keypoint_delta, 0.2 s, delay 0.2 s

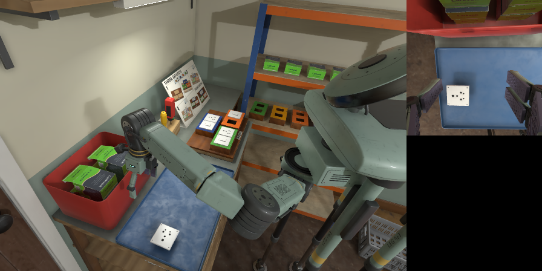R -168 594 506, -7 100 1, 35 1 94, 94. Base. Camera 788, 4 60 80, 100 -6 0

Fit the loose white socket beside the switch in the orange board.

R561570431513503498516500496 B500500500
